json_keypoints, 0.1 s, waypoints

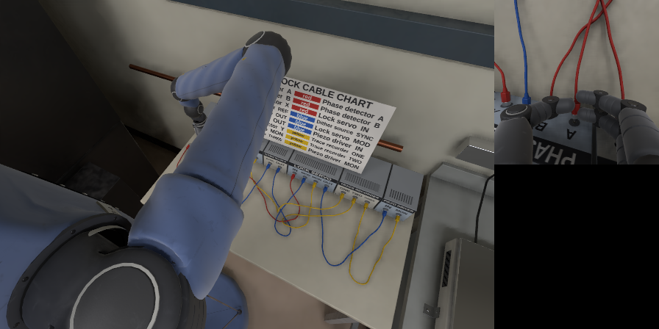R 666 154 37, 4 -20 -98, -6 98 -20, 2, tips 0 -15 159, 15 8 160, -15 12 160. Base. Camera 135 -369 1001, 45 31 -84, 47 -88 -7
{"arm": {"points": [661.6, 177.9, 154.8, 666.9, 142.8, 39.6, 665.6, 164.5, 35.1], "thumb": [0.0, -14.5, 158.7], "index": [15.2, 8.2, 160.4], "middle": [-15.2, 12.4, 160.4]}, "base": [0.0, 0.0, 0.000]}

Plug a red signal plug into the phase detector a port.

{"arm": {"points": [676.2, 179.2, 156.8, 682.1, 145.3, 41.4, 680.8, 164.8, 37.3], "thumb": [0.0, -2.5, 151.7], "index": [15.2, -1.9, 154.3], "middle": [-15.2, 1.3, 154.5]}}
